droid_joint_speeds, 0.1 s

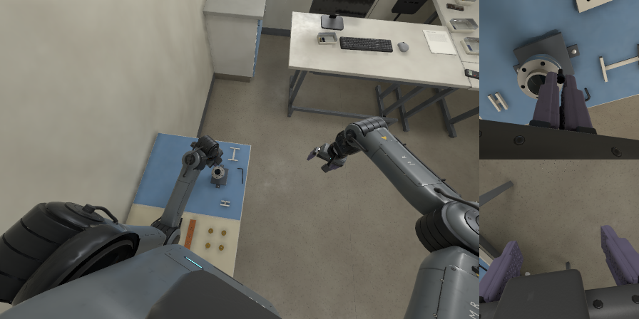R joints 84 21 -111 62 -67 6 134, 587 -195 233, 0 0 -100, 0 -100 0, 94. L joints -9 -5 9 109 -24 -100 -87, 373 255 153, 0 1 -100, 98 -18 0, 8. Torso joints 648. Base. Camera 207 25 934, 29 16 -94, 47 -88 0

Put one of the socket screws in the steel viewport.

[0.00, -0.01, 0.00, -0.01, 0.00, 0.00, 0.00, 0.00, -0.28, 0.09, -0.48, 0.22, 0.01, 0.02, 0.47, 1.00, 0.001, 0.000, 0.000, 0.00]
